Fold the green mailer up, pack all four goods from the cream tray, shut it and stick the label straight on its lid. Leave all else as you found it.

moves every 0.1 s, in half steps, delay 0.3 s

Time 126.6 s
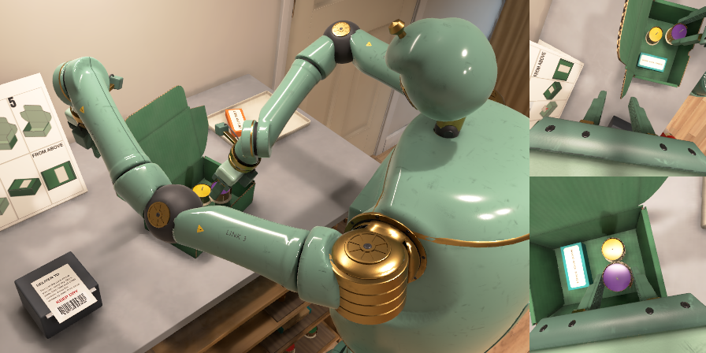C541 R487724486466591521554500584048e548638520 L430681463505597523584508447040e472652400

R500502498500500500514
R500500498500500500512
R500498498
hold
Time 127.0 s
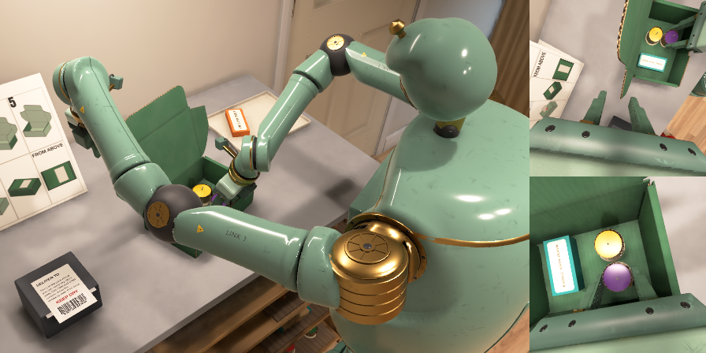C541 R487732486465591521553501585048e547644520 L430681463505597523584508447040e472652400

hold
hold
R504468498
R506432498
R510398508500502500500e518422515
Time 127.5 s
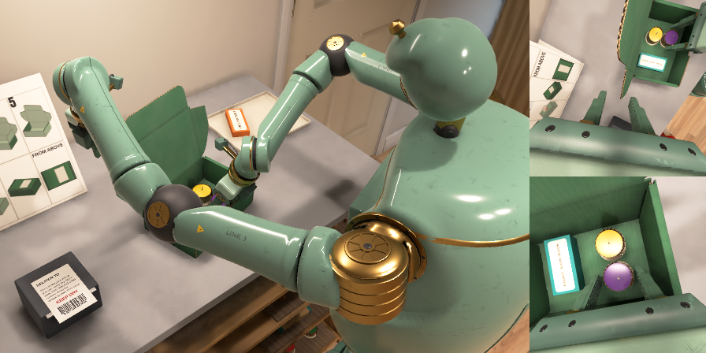C541 R487732485465591521553501585060e547644520 L430681463505597523584508447040e472652400

R515386527498506498504
R530416567496512498500
R547458608496520496500
R554486630496526496500
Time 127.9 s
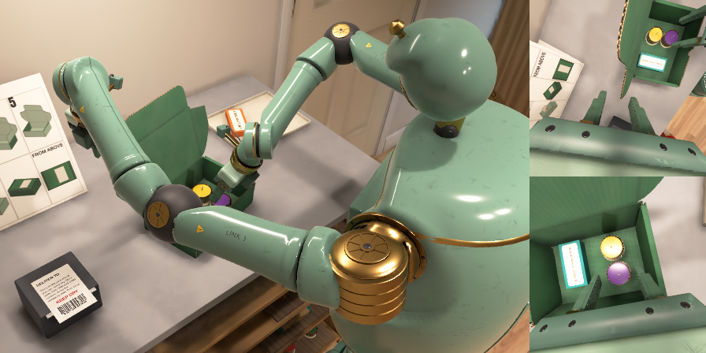C541 R488719486465591521554501584060e549635522 L430681463505597523584508447040e472652400

R550496636496528496500
R536500637494530494500
R519504643494534494500
R501512642492540494504
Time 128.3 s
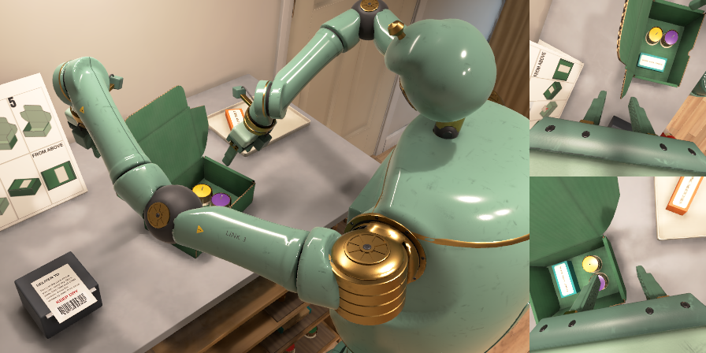C541 R496708506470593523564502577064e564627533 L430681463505597523584508447040e472653400

R489520640492542494503
R482524637492542494500
R480524633494542494500
R482520611496534496500
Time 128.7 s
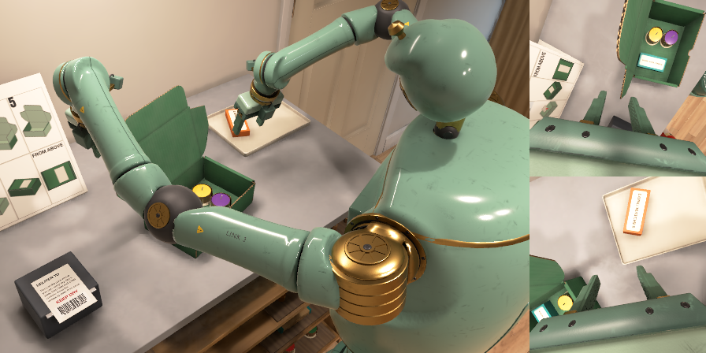C541 R500709535480595524581503558068e576630539 L430681463505597524584508447040e472653400

R487514582498524498500
R493506542500512500504
R496500512
R498498500502500500497
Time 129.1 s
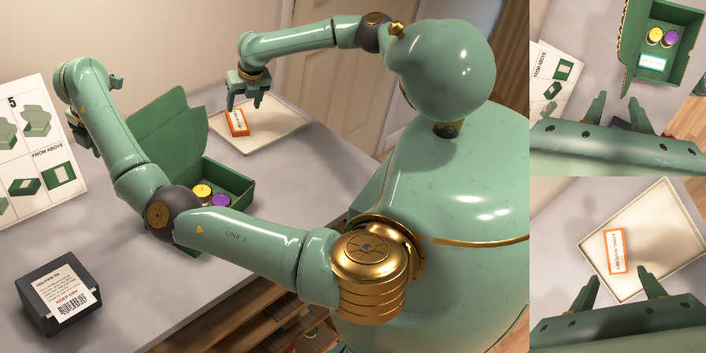C541 R496714563491597522595501532067e568638536 L430681463505597523584508447040e472653400

hold
hold
hold
hold
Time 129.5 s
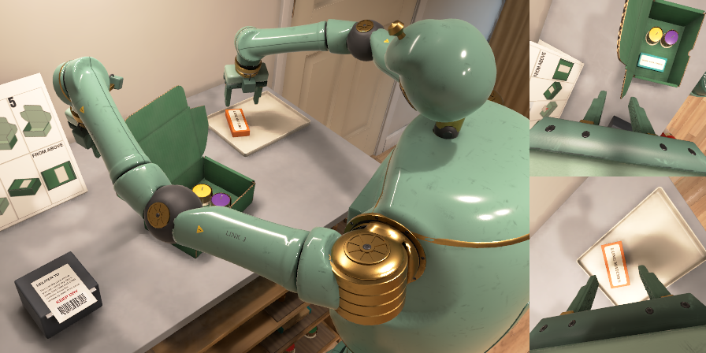C541 R495715568493597522596501527068e564641534 L430681463505597523584508447040e472653400

hold
hold
R498518502
R494540506500502500500
R490560506
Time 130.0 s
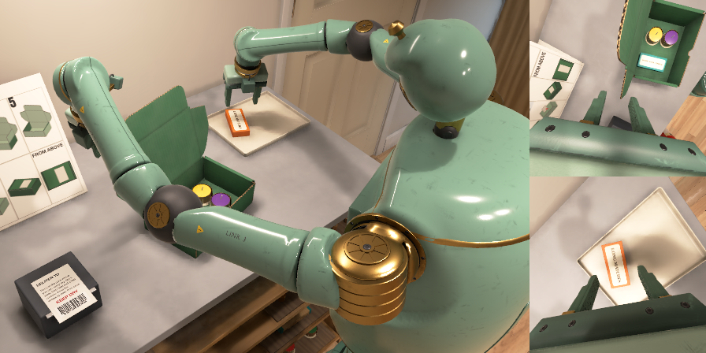C541 R495715568493597523596501527069e564641534 L430681463505597523584508447040e472653400

R488566506
R492558504
R498542502
R500522500
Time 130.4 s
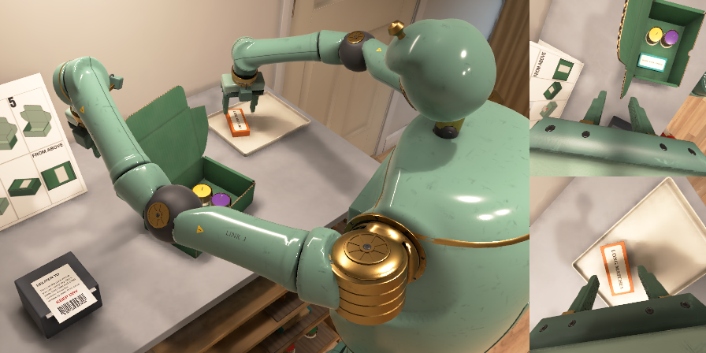C541 R493724569494597522597500526069e560647532 L430681463505597523584508447040e472653400

R500506498
hold
hold
hold
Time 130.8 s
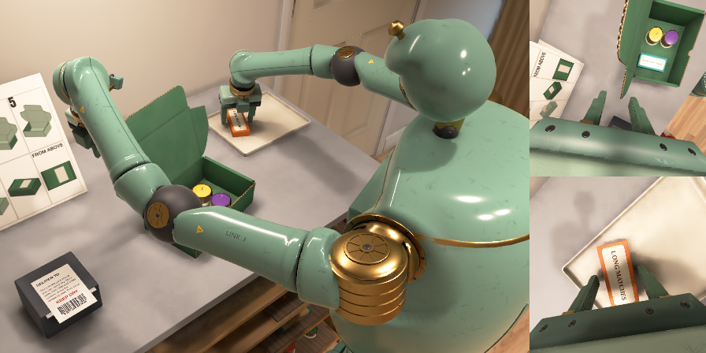C541 R492732570493597523597500526069e557655527 L430681463505597523584508447040e472653400

R500498500500500500473
hold
R500500498
hold
hold
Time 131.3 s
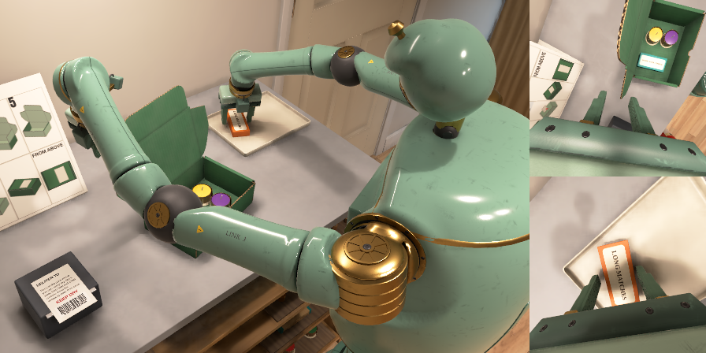C541 R492732570493597523597500526050e556655527 L430681463505597523584508447040e472653400

R502500500
R502500500500500500490
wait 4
R502464500e508468510
R502430496
R509412468500490500500 L502498498
R518416433500480500500
R523434399498470500500
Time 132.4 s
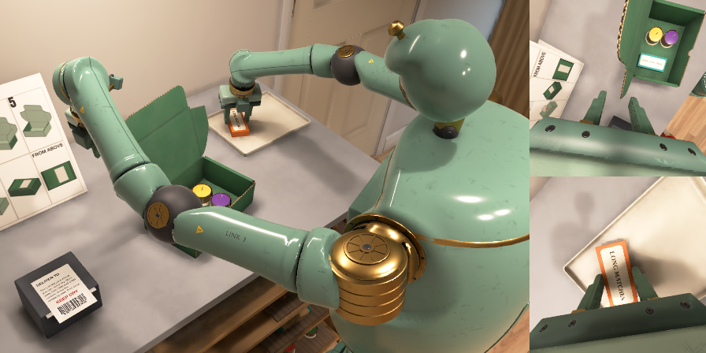C541 R492730570493597523596500526049e557652528 L430682463505597523584508447040e472653400

R526460371498464498500e549440522
R529478357498460498500
R527482355498458498500
R513484356498460498500
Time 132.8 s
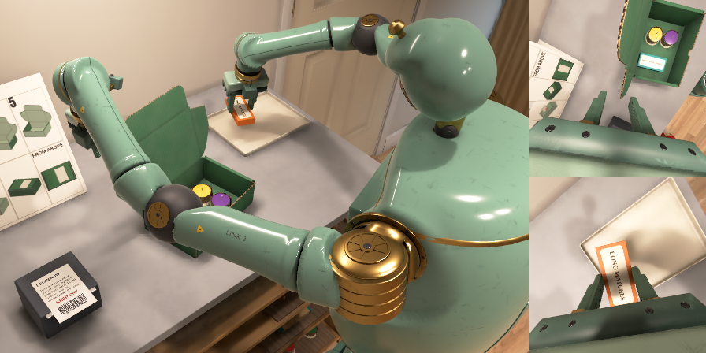C541 R495713557489597522592501539049e568637537 L430681463505597523584508447040e472652400

R493486358498464500500
R462490365498470500500
R436496374498478500500
R418504379500482500500
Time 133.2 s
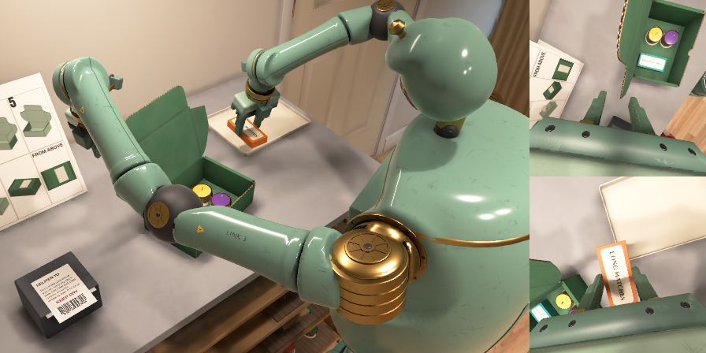C541 R500709528484597519577500564049e572629538 L430681463505597523584508447040e472652400

R414510379500484500500
R414510375500484502500
R416508377500484502500e417520401
R427506394500486502500
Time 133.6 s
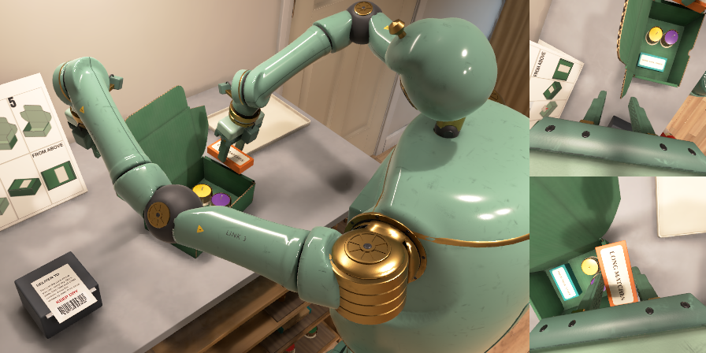C541 R489709501482597515565500576049e556629527 L430682463505597523584508447040e472652399

R443506416498490502500
R466502451498494502500
hold
R498498498
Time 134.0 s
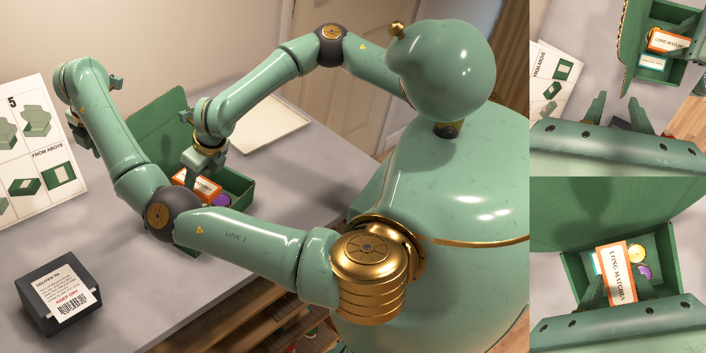C541 R472711476481597513556500583049e538633507 L430682463505597523584508447040e472653400

R500498500500500502500
hold
hold
R496534502
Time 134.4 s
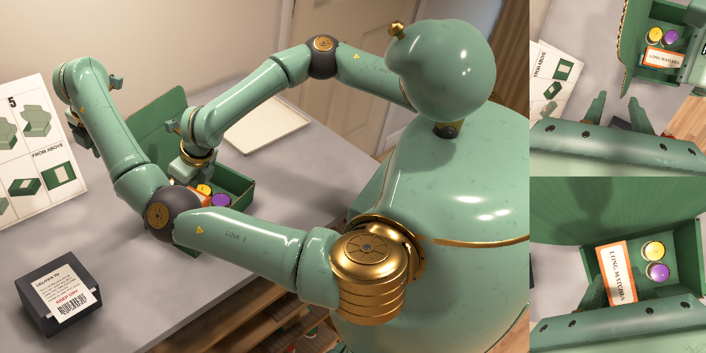C541 R467711470480597512554501584049e535635501 L430681463505597523584508447040e472653400

R494566504
R496572502
R498556498
R502532498
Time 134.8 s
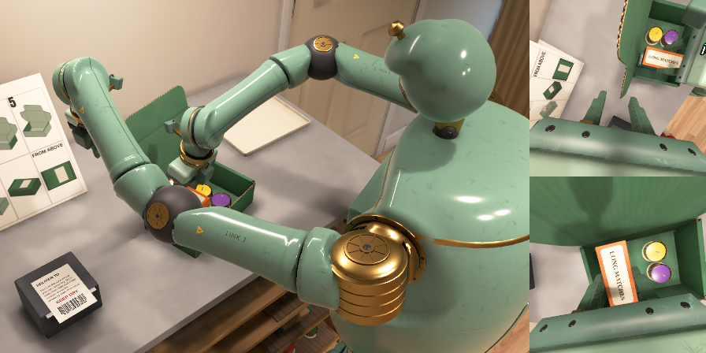C541 R467714470480597512554501584049e535637501 L430681463505597524584508447040e472653399

R502510500500500500515
R502500502500500500511
R502496502
hold
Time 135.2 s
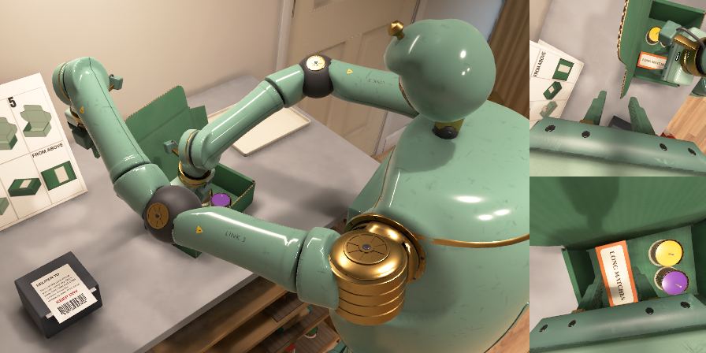C541 R466726470480597512554501584049e534646499 L430682463505597523584508447040e472653399

hold
hold
R500468498
R500434500500498500500
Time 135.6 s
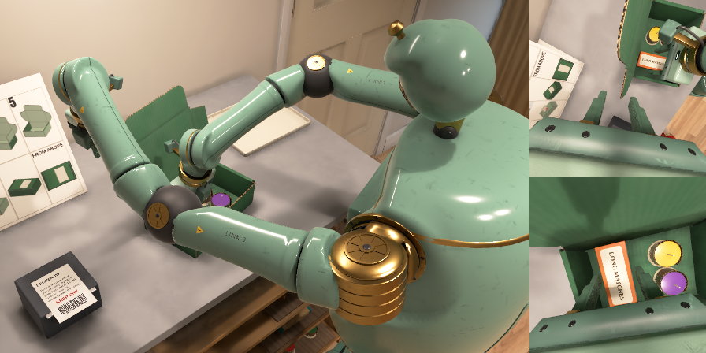C541 R466726471480597512554501584060e534645499 L430681463505597523584508447040e472653400

R509408518502486500503e519434533
R525398539502472500496
R542404561502454498500
R555418578502440498497
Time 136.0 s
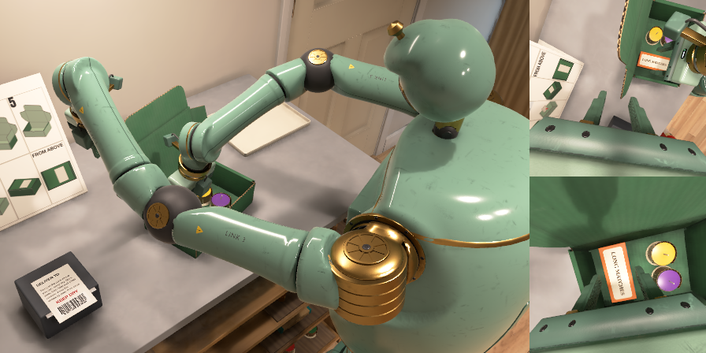C541 R466719471479597512553501585060e534641500 L430682463505597523584508447040e472653400

R561424588504434498500
R559424592504430498496
R543430593504422496500
R523442593504414496496
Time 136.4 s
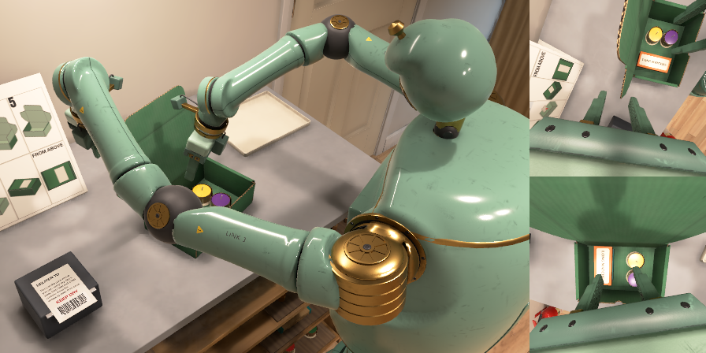C541 R474699483476597507524499597053e545629516 L430682463505597524584508447040e472653400

R501460588506408496500
R485474586506404498496
R469484585506404498500
R455494587506412498500
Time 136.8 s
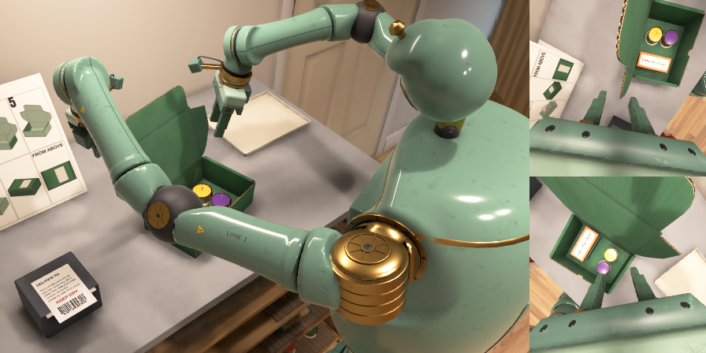C541 R483685503476597496468496595045e562629532 L430681463505597524584508447040e472653399

R448506570504442500500
R450516546502472500500
R469512523
R488504508
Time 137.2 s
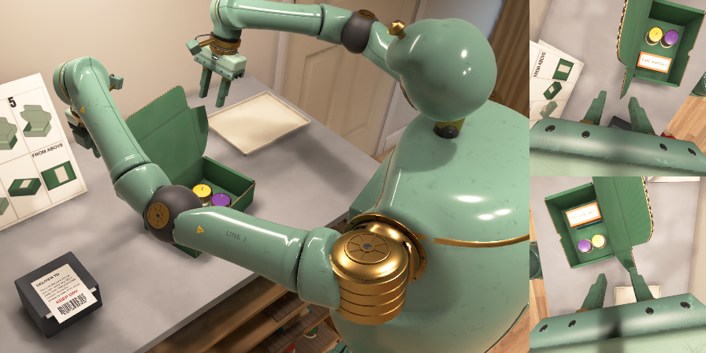C541 R476680522484598485415494553041e556635528 L430681463505597523584508447040e472653399

hold
hold
hold
hold
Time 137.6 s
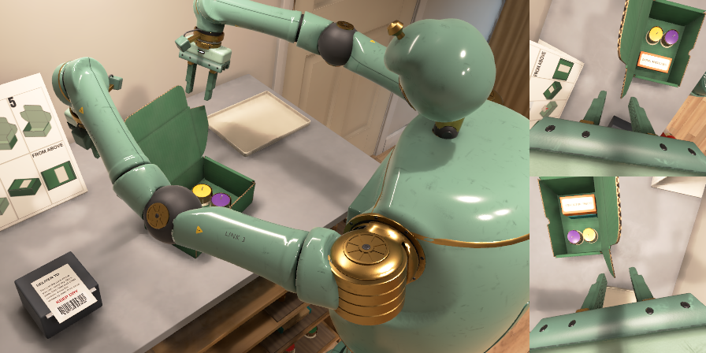C541 R469683528487598483409495541041e546636518 L430682463505597523584508447040e472653399

Re500514500
Re498520498
Re496520496
Re496520494
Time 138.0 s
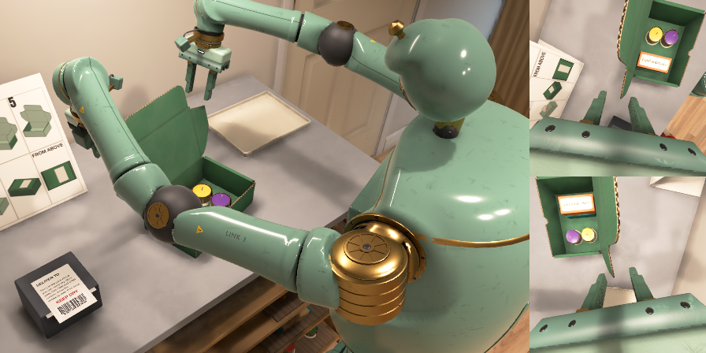C541 R468683529486598484409494542041e546636518 L430682463505597523584508447040e472653400

hold
hold
hold
R508524496498500496497 L506522498496500496503
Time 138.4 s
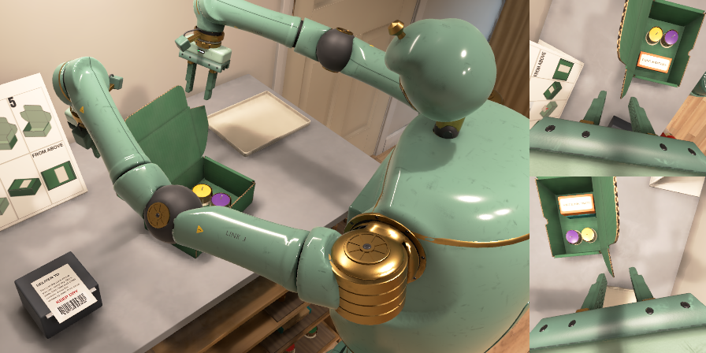C541 R469683529486598484409494542041e545641518 L430681463505597523584508447040e472653399

R514548492494498490494 L508546496494502492495
R514560492492498488500 L510558496492502488500
R512552490492500490485 L512550496492502490477
R516528489496500494500 L518528493496500494500
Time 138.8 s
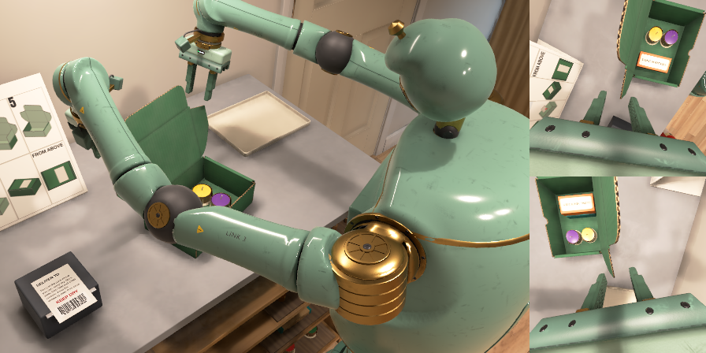C541 R469684528487598484409495542038e545642518 L430683463506597523584507447043e472653400

R522504489498500498480 L522506489500500498480
R524492487 L524496487500500500500
R522494487500506500500 L524498487500498500500e497530480
R523496485502530500500 L520500489500486502500e497532476
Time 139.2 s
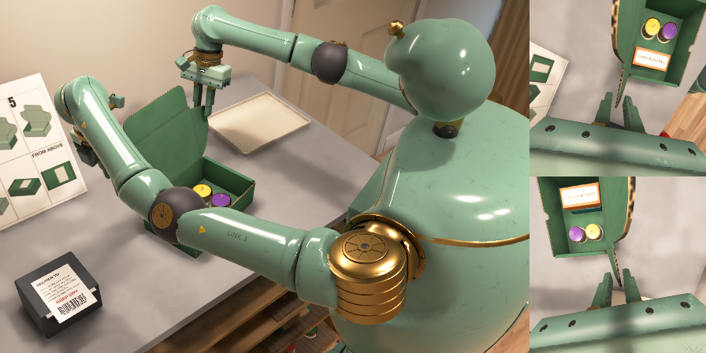C541 R472695527495598479409504541020e544647516 L433693462513597518584498446020e473656401

R527496479504556502500 L518500491502472504500e495532468
R531498473504570506500 L528500487502452504500e494538452
R529500467504574508500 L539502485504434506500e494542442
R527502463504578512500 L546504488508422508500e498542436
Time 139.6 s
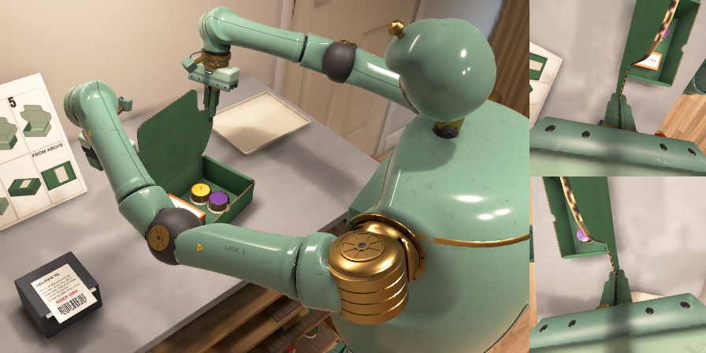C541 R477694524493598481413504549002e552650524 L437693459512597519586499450002e473663396

R529504457503582516500 L550506490512416510500e502536444
R527506455501584520500 L552510496518416511500e507534454
R521508457501582524500 L550514500522418511500e511532466
R513512456499582528500 L548516504526418511500e515532480
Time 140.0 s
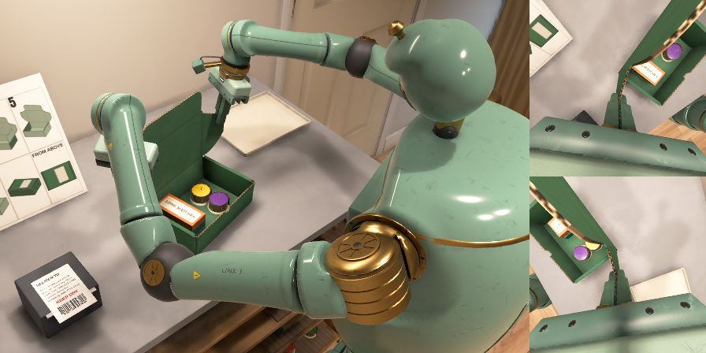C541 R484694518478597493452496588002e565652534 L444693457496597525600506492002e472672383

R509516456497580532500 L546518505530420511500e518534493
R507516458497572534500 L540518507532428511500e522538499
R507518462499560534500 L534522505534440513500
R513526470505540538500 L530528497533460521500
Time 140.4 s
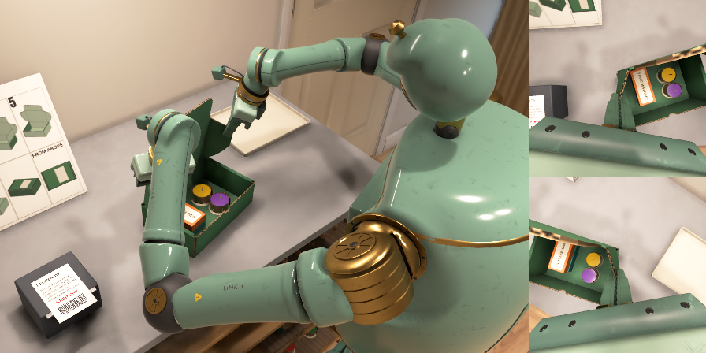C541 R489697508463592513513491599002e570651537 L454696456470591529584511553002e474679376

R523534477513520542500 L528534489533478531500
R527542481519508541500 L524542487529490535500
R522544487521504537500 L517548485525496535500
R516544489517502533500 L510548486521500531500
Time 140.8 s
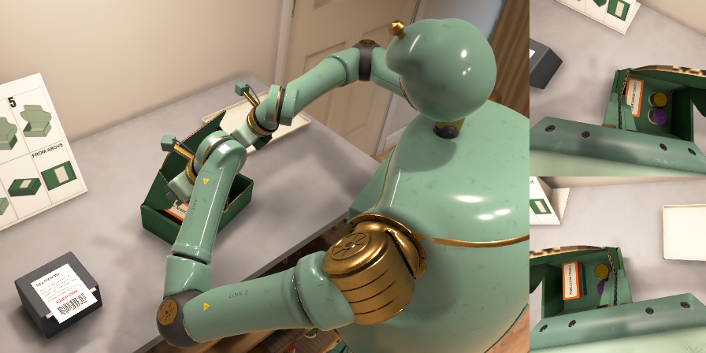C541 R490702499449580533555500584002e567655534 L461700457447578532553501585002e480688374

R512540492513500526500 L508544490517500525500e511508460
R508534494509500518500 L506536492511498516500
R506526496506500510500 L504526494506498510500
R506518498 L500518496
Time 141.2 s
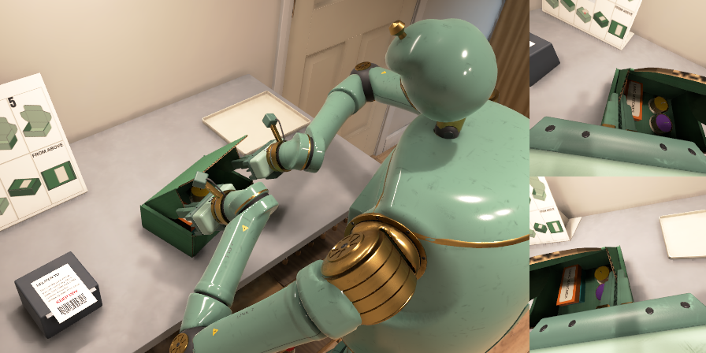C541 R494710496430556545557504582002e570669532 L466708454428554544551497586002e485695362

L498510496498500498515
L498508496496500496514
hold
hold
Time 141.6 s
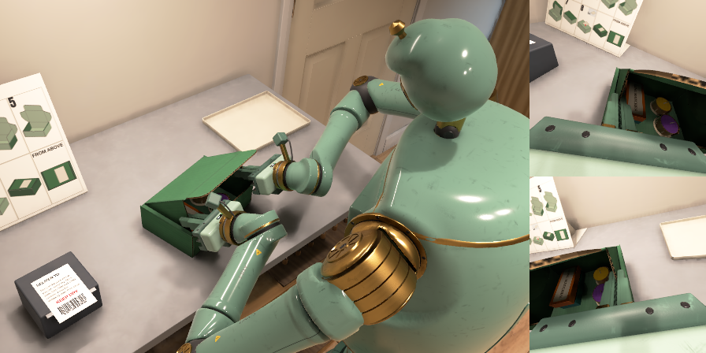C541 R495715495424543549556505583002e571675530 L468713454422542547551497586002e487696358

L504496500500500498500
L524484487
L539472469502500494506
L520470439509502478500e494482434
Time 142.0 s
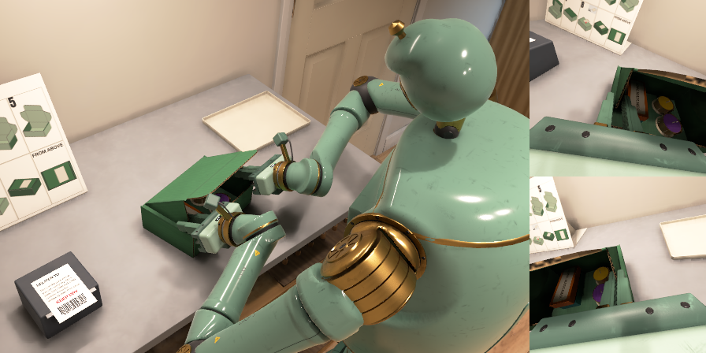C541 R495715495424543549556505583002e571675530 L467714453423544547551497586016e487696358

L491472420519504461506e474438387
L484474437530506439500e466410377
L495474468539510421505
L504472488541510413500
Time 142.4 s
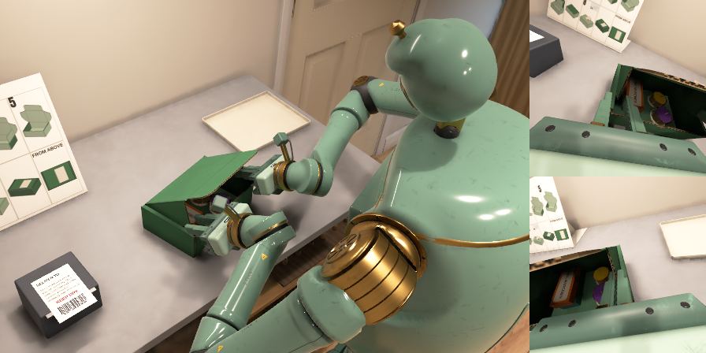C541 R495715495424543549556505583002e571675530 L472709446427548549551491586022e488696352

L506470492543510411505
L504468494541510417500
L504466496536510427500
L502468498534508433504
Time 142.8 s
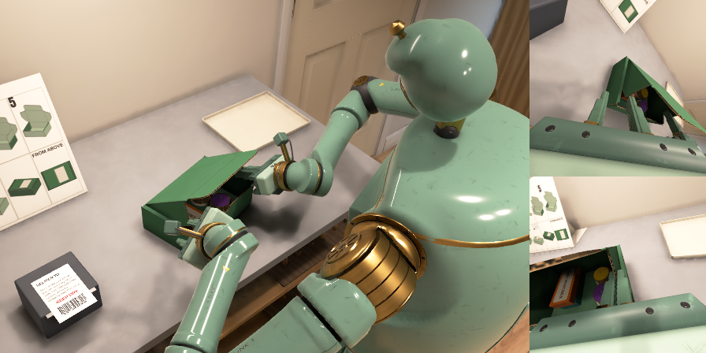C541 R495715495424543549556505583002e571675530 L471705437460563566538446575033e483677329

L500470502532506437500
L498472504530504441500e510518496
L505474518530504443500e516556513
L522482549530506441500e513584540
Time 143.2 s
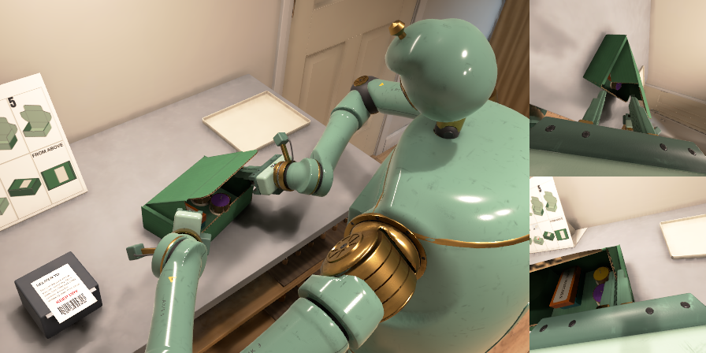C541 R495715495424543549556505583002e572675530 L472699436499554584503416554042e484665318

L534488569528506449500
L534494567515504472500
L526500549504500492500
L513500524
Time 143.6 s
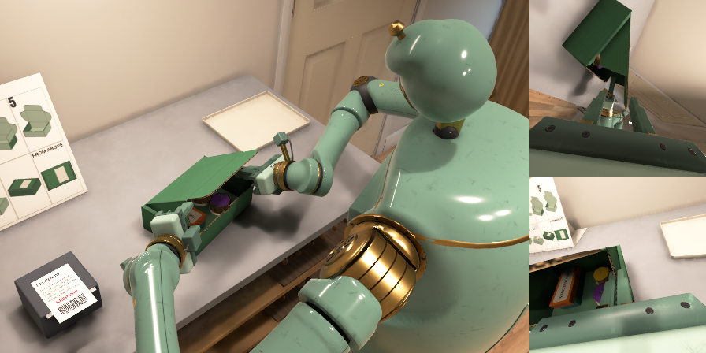C541 R495715495424544549556505583002e572675530 L474695441521530593467413536042e486674321

L506500506
L502500500500500500500
L500500500
hold
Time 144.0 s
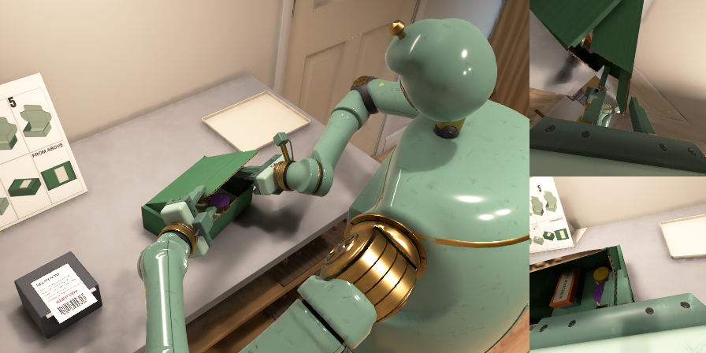C541 R495715495424544549556505583002e571675530 L480695452526521594456415530042e485682330

hold
hold
L500500502
hold
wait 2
